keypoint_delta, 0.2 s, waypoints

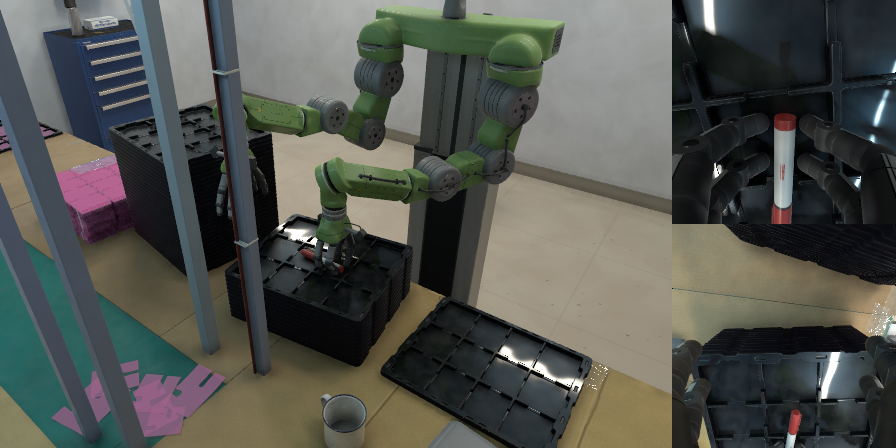R -253 641 1160, 0 100 0, 48 0 88, 126, tips 18 -74 147, 18 74 147, -18 74 147, -18 -74 147. L -7 760 1028, 0 100 0, -61 0 -79, 23, tips 18 19 147, 18 -20 147, -18 -20 147, -18 20 147. Camera 909, 0 53 85, 100 1 0

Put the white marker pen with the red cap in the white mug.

R500500500 L500500500507500509493500492t500494500i500506500m500506500r500494500
